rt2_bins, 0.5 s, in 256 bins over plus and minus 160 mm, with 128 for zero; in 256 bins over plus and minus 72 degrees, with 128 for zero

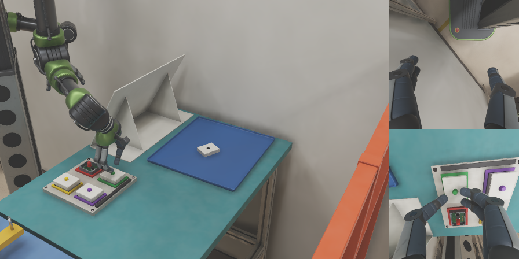R 191 -437 932, 0 0 -100, -78 -63 -1, 23, tips 0 -21 146, 12 19 146, -12 20 146. L 99 220 945, 12 -1 -99, -99 9 -12, 126, tips 0 75 145, 12 -74 147, -12 -74 147. Base. Camera 74 -1545 1695, 29 81 -50, 94 -33 1

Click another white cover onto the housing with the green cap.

0 129 128 127 128 128 128 207 128 128 128 128 128 128 128 128 128 128 128 128 128 128 128 0 128 128 128 128 128 128 128 128 128 128 128 128
